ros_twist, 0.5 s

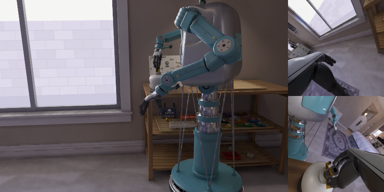R 462 -190 941, 0 0 -100, -14 99 0, 41, tips 15 18 124, 24 74 125, 6 75 125. L 180 374 748, 0 0 -100, -100 0 0, 96, tips 15 12 123, 21 -106 124, 4 -106 125. Base. Camera -387 1330 1097, 53 -82 -22, -84 -54 -2

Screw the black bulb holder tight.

right_twist: {linear: {x: 0.000, y: 0.000, z: 0.001}, angular: {x: 0.01, y: 0.00, z: 0.95}}
right_gripper: {position: 0.029}
right_thumb: {thumb_x: 0.000, thumb_y: 0.014, thumb_z: 0.000}
right_index: {index_x: 0.000, index_y: -0.013, index_z: 0.000}
right_middle: {middle_x: 0.000, middle_y: -0.012, middle_z: 0.000}
left_twist: {linear: {x: 0.000, y: 0.000, z: 0.000}, angular: {x: 0.00, y: 0.00, z: 0.00}}
left_gripper: {position: 0.096}
left_thumb: {thumb_x: 0.000, thumb_y: 0.000, thumb_z: 0.000}
left_index: {index_x: 0.000, index_y: 0.000, index_z: 0.000}
left_middle: {middle_x: 0.000, middle_y: 0.000, middle_z: 0.000}
cmd_vel: {linear: {x: 0.000, y: 0.000}, angular: {z: 0.000}}
